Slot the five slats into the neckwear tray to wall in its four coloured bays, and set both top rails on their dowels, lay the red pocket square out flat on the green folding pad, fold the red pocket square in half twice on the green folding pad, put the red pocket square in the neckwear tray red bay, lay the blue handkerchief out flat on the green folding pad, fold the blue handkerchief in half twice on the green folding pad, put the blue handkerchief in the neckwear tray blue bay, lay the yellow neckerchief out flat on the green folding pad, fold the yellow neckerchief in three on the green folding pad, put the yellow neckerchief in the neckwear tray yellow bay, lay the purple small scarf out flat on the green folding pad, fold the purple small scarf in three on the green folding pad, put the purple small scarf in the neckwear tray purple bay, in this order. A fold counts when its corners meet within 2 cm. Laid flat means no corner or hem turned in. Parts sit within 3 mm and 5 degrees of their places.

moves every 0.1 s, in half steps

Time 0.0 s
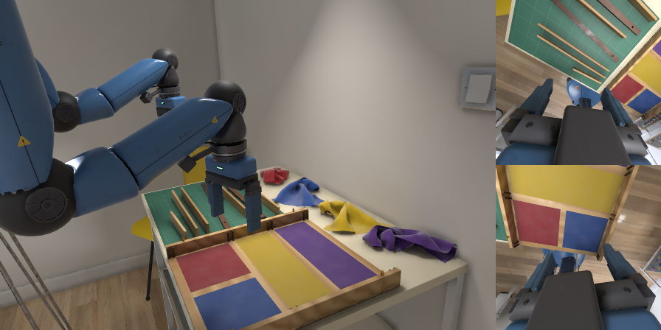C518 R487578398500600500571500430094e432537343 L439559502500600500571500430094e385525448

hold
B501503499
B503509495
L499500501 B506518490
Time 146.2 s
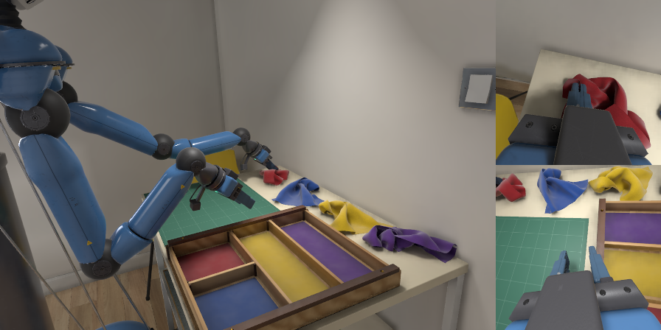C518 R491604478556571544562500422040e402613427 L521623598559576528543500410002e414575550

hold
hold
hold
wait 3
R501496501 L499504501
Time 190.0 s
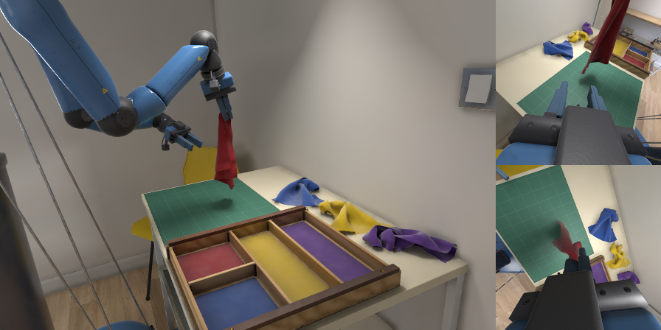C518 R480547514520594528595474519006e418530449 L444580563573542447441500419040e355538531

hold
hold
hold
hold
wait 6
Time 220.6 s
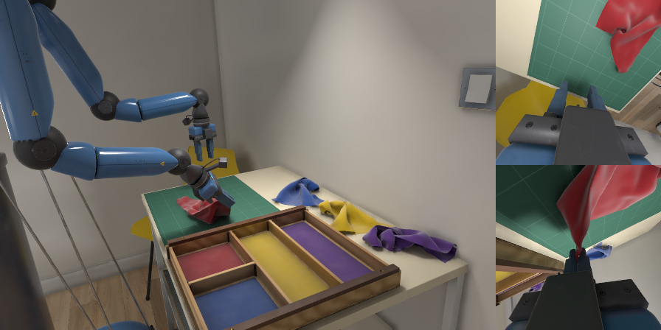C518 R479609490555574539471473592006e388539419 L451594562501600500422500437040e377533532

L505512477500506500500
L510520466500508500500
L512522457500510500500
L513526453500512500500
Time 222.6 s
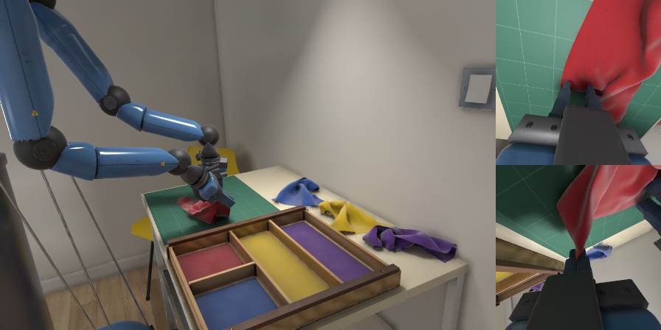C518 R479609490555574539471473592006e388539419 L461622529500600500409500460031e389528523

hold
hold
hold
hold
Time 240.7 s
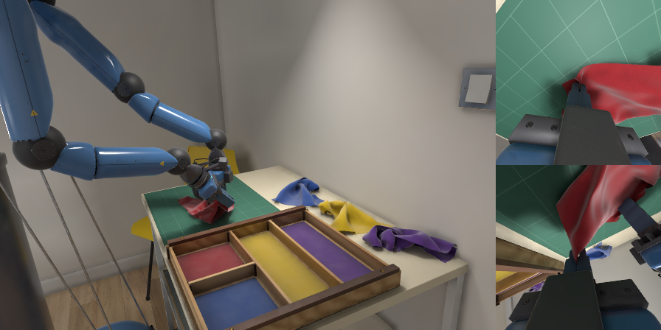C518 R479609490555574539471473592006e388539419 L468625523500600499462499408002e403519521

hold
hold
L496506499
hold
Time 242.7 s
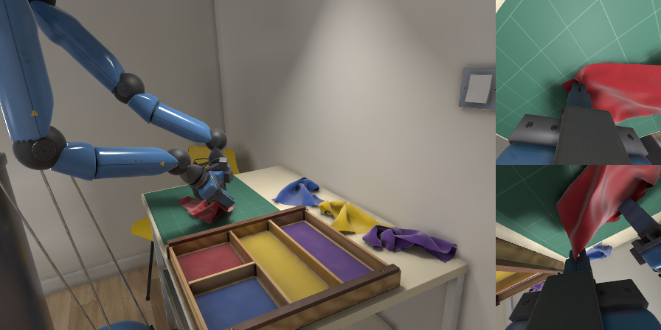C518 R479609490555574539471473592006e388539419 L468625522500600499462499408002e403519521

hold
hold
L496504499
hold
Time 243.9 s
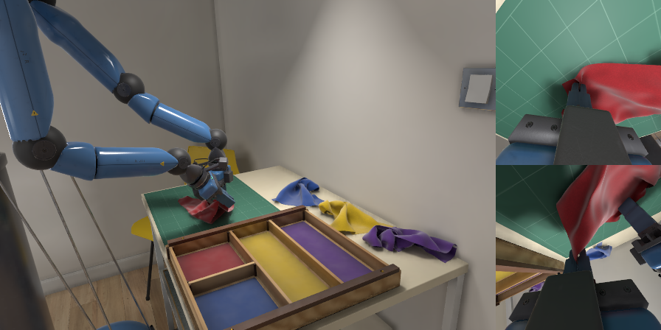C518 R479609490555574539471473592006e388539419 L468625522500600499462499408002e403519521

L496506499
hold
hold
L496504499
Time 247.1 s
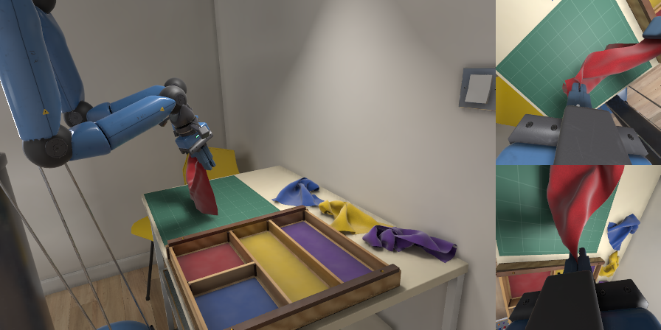C518 R464579492531592523564462567006e391539422 L448579527521597489457499410002e359538522

R470470500502526515500 L462468498503496494500
R463472499501526514500 L460468496504494493500
R460472496501526514500 L460468496504494493500
R457472496499526513500 L462470498503494494500
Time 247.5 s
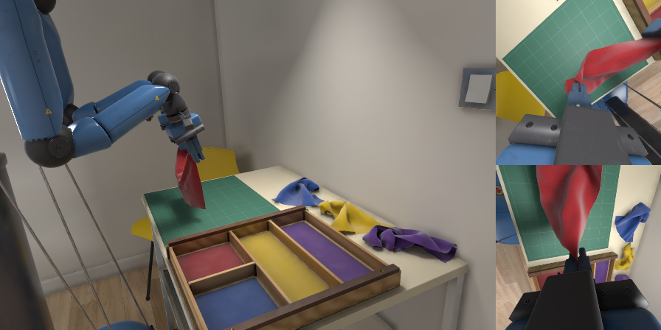C518 R456572491525595519580469552006e391539423 L439572526527596493461504408002e349539520

R460476496499524510500 L466472496504494496500
R467480497500522508500 L471476496504496496500
R476486497500516508500 L479484497501496496500
R484490497499510507500 L484490499
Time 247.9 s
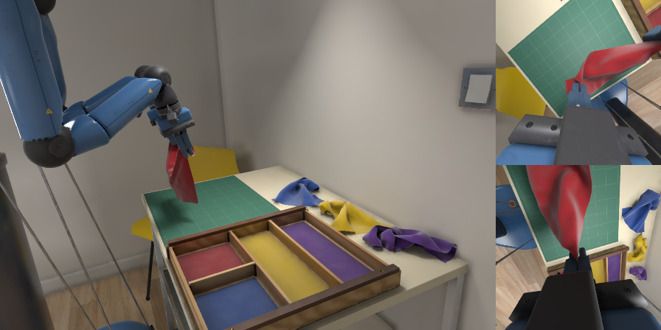C518 R450568491522596515588474539006e391539422 L434567526531595495464507407002e342539519

R493494499 L494494500501500499500
R499498501500502500500
L500500500
hold
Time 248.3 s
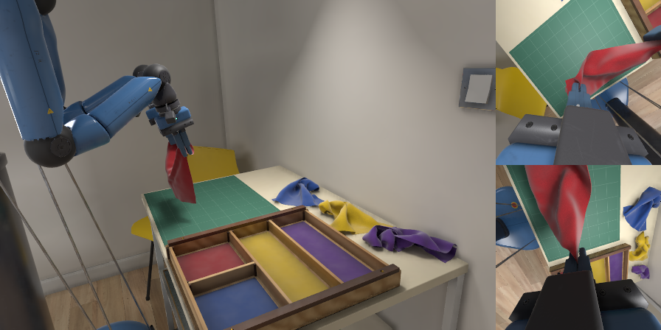C518 R449568491521597514589475538006e391539423 L433567526531595496464508407002e341539519

hold
hold
hold
hold
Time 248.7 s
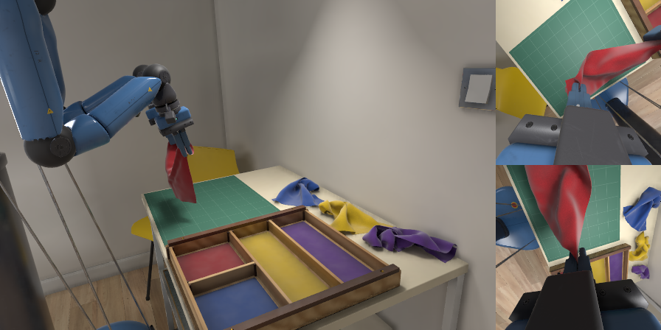C518 R449568491521597514589475538006e391539423 L433567526531595496464508407002e341539519

hold
hold
hold
hold
hold
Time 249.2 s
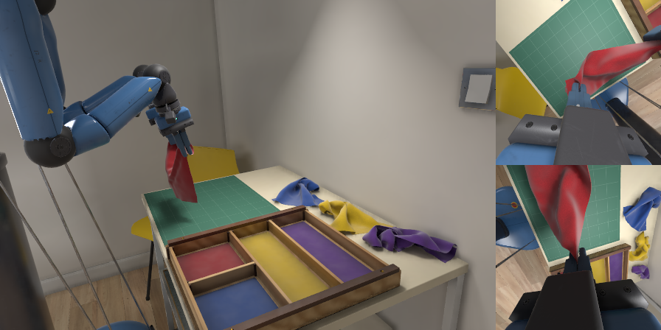C518 R449568491521597514589475538006e391539423 L433567526531595496464508407002e341539519

hold
hold
hold
hold
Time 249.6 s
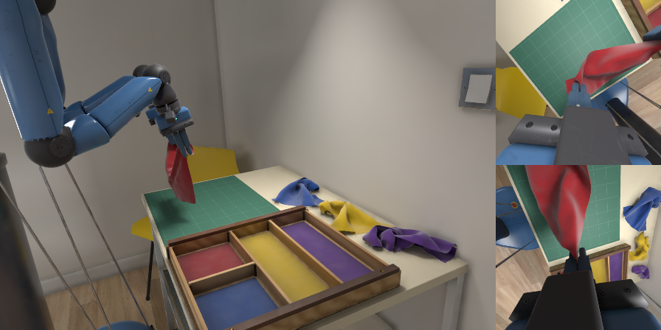C518 R449568491521597514589475538006e391539423 L433567526531595496464508407002e341539519

hold
hold
hold
hold
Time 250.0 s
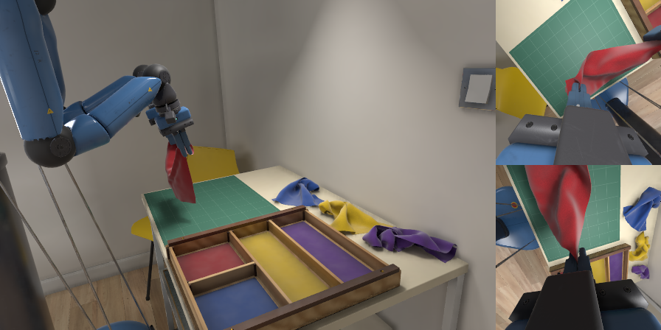C518 R449568491521597514589475538006e391539423 L433567526531595496464508407002e341539519

hold
hold
hold
hold
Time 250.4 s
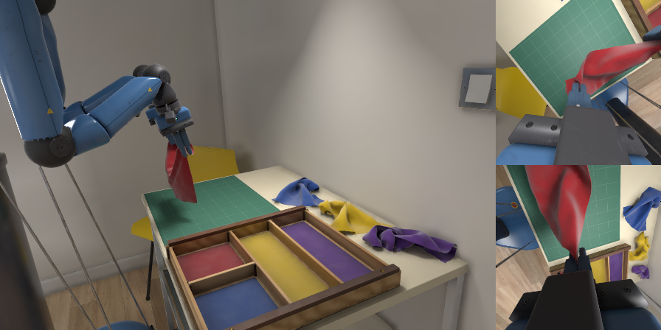C518 R449568491521597514589475538006e391539423 L433567526531595496464508407002e341539519

hold
hold
hold
hold
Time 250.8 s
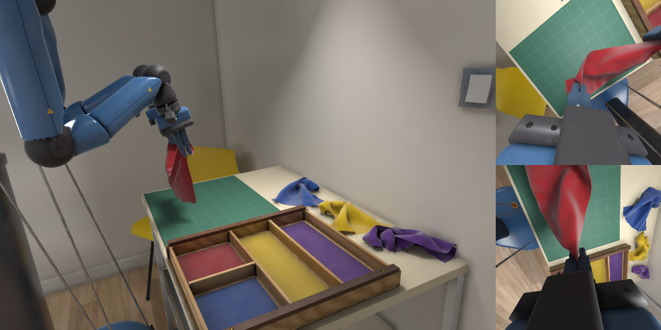C518 R449568491521597514589475538006e391539423 L433567526531595496464508407002e341539519

hold
hold
hold
hold
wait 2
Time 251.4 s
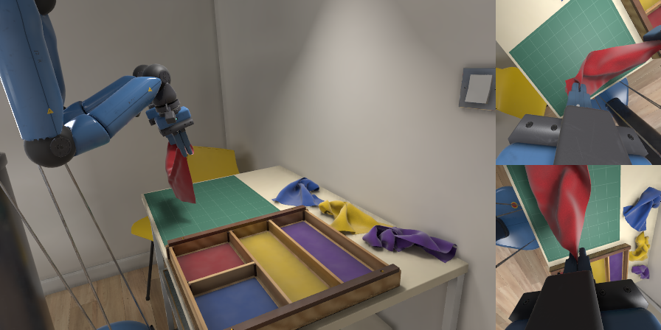C518 R449568491521597514589475538006e391539423 L433567526531595496464508407002e341539519

hold
hold
hold
hold
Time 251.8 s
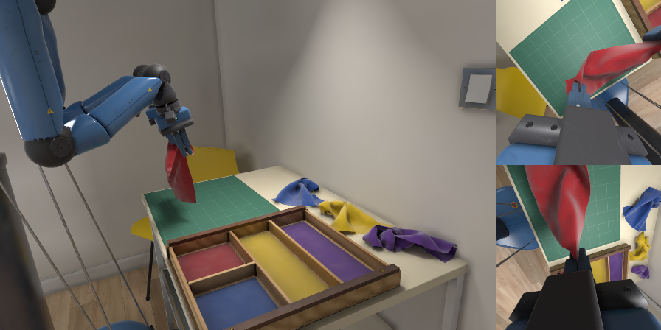C518 R449568491521597514589475538006e391539423 L433567526531595496464508407002e341539519

hold
hold
hold
hold
hold
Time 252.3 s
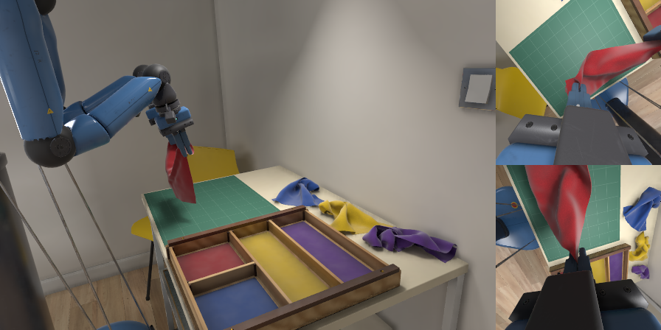C518 R449568491521597514589475538006e391539423 L433567526531595496464508407002e341539519

hold
hold
hold
hold
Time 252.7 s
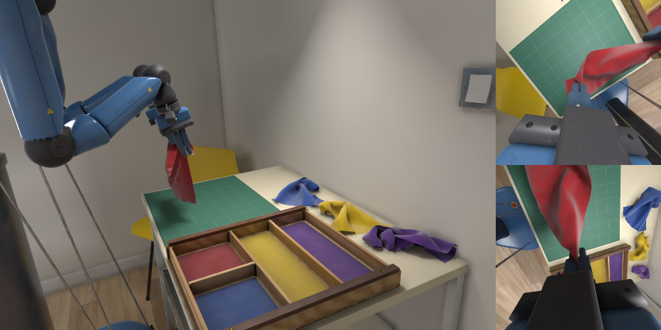C518 R449568491521597514589475538006e391539423 L433567526531595496464508407002e341539519

hold
hold
hold
hold
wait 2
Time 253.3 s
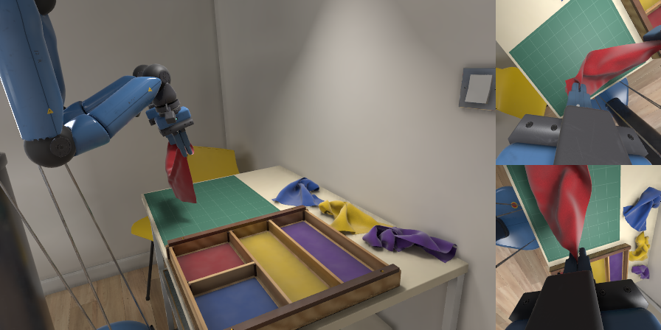C518 R449568491521597514589475538006e391539423 L433567526531595496464508407002e341539519

R491496495 L491496498500498500500
R481494491501500499500 L483492492501496499500
R471490487503500497500 L473490489503496497500
R464488483501500496500 L464490486501496496500
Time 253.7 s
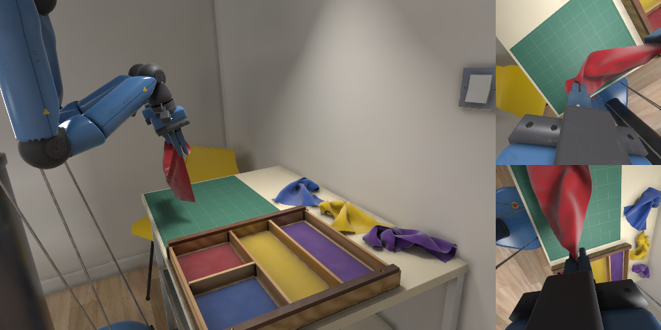C518 R447567490522596515589474538006e389539420 L431566525532595497466509406002e337539519

R461486481501500496500 L460488485501494496500
R458486481503500497500 L457486485503494497500
R457486479503500497500 L457486485503494497500
R458486478503500494500 L460488485501494496500
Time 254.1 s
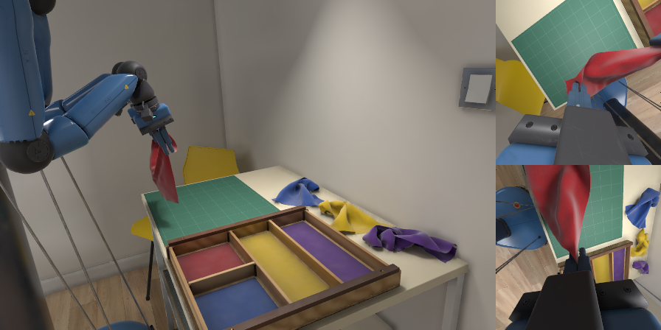C518 R436564485526595517588470537006e384538411 L420563521535594500471511405002e326537519

R462486482 L464490486501494496500
R468488485503500497500 L468490487
R478490488 L476492491501498499500
R485494492 L484496494501498499500
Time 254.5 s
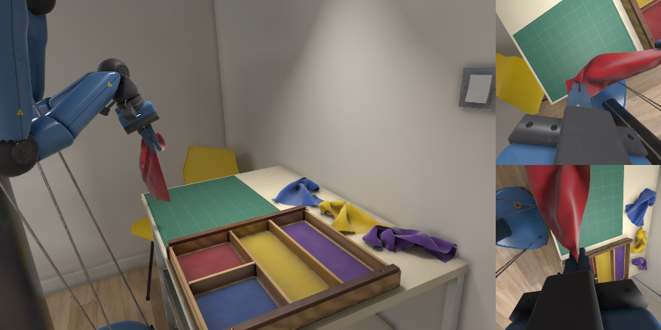C518 R429561481529594519587466537006e382537404 L413561519537593503474513404002e317534521

R491498498499498499500 L493498496500498500500
R497500500
R500500500500500500500 L500500500
hold
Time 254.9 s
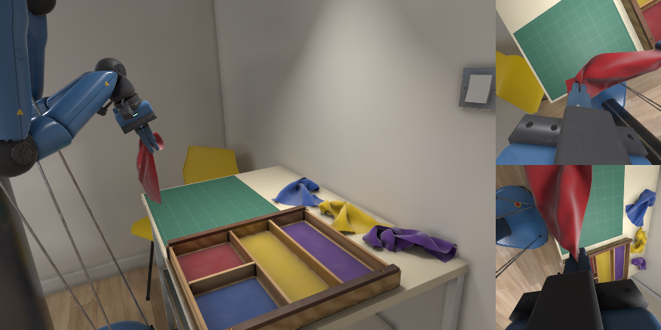C518 R428561481529594518586466537006e382537403 L412560518537593503475513404002e316534522

hold
R500498500
R500504500 L500504500
R500518500e500518500 L500518500e499518499
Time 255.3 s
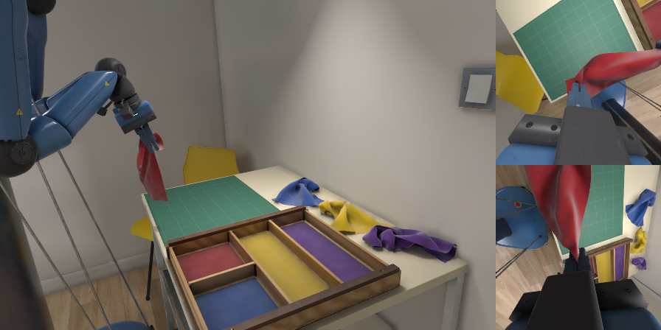C518 R428561481529594518586466537006e382537403 L412561518537593503475513404002e316534522

R500534500e500536500 L500534500e499536499
R500546500e499542499 L500546500e497542500
R500550500e498540496 L500550500e494538500
R500546500e500540497 L500546500e496538499
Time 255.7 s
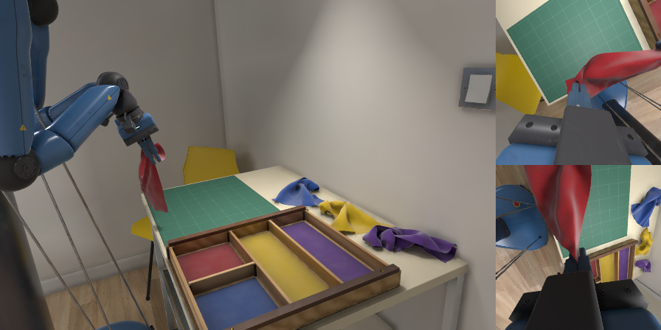C518 R428569481529594518586466537006e382545402 L412569518537593503475513404002e315542522

R500536500e500540500 L500536500e500540500
R500536500e500540500 L500534500e500540500
R500532500e500540503 L500530500e503540500
R500518500e503532506 L500518500e504532498
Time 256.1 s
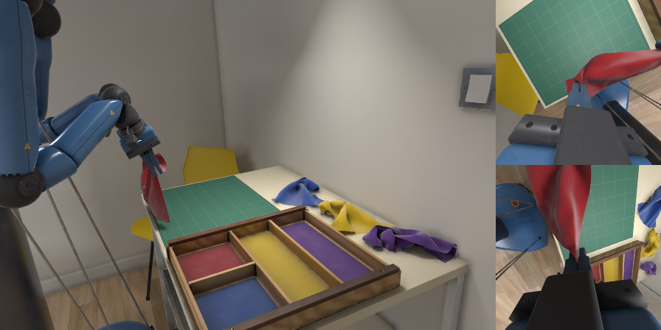C518 R428579481529594518586466537006e382554402 L412579518537593503475513404002e315551522

hold
hold
hold
hold
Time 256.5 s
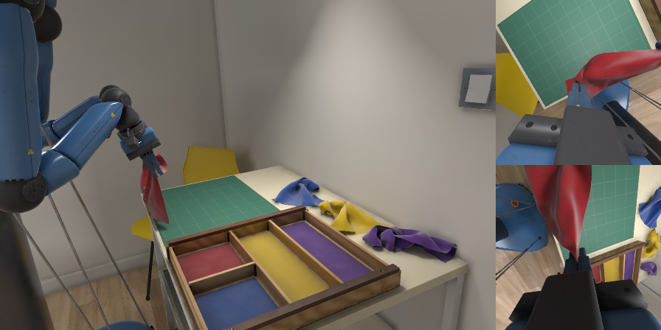C518 R428579481529594518586466537006e382555403 L412579518537593503475513404002e316553522

hold
hold
hold
hold
